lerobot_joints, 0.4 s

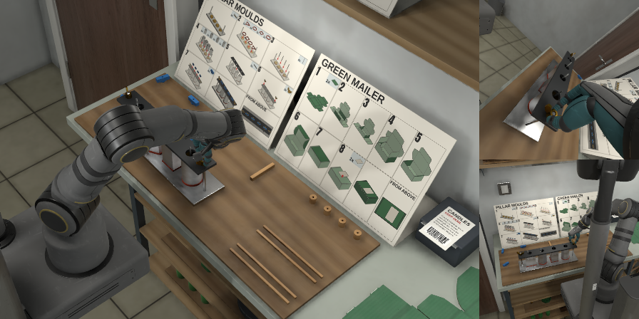R joints 64 29 57 113 17 51 -101, 426 18 134, 2 0 -100, 17 99 0, 6, tips 14 26 105, 14 50 105, 5 38 52. Torso joints 577. Base. Camera -308 -939 1349, 47 53 -71, 75 -66 1
{"j1.pos": 63.6, "j2.pos": 28.6, "j3.pos": 57.5, "j4.pos": 113.3, "j5.pos": 17.1, "j6.pos": 50.7, "j7.pos": -101.1, "grip.pos": 7, "thumb_x.pos": 13.9, "thumb_y.pos": 25.7, "thumb_z.pos": 104.6, "index_x.pos": 13.9, "index_y.pos": 50.2, "index_z.pos": 105.5, "middle_x.pos": 5.3, "middle_y.pos": 38.0, "middle_z.pos": 52.2, "t1.pos": 577.2, "forward.pos": 0.0, "left.pos": 0.0, "turn_left.pos": 0.0}

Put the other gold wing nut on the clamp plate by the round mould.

{"j1.pos": 63.5, "j2.pos": 28.8, "j3.pos": 57.4, "j4.pos": 113.2, "j5.pos": 17.1, "j6.pos": 50.7, "j7.pos": -101.1, "grip.pos": 16, "thumb_x.pos": 14.0, "thumb_y.pos": 20.0, "thumb_z.pos": 104.6, "index_x.pos": 13.6, "index_y.pos": 56.7, "index_z.pos": 105.4, "middle_x.pos": 5.3, "middle_y.pos": 38.0, "middle_z.pos": 52.1, "t1.pos": 577.2, "forward.pos": 0.0, "left.pos": 0.0, "turn_left.pos": 0.0}
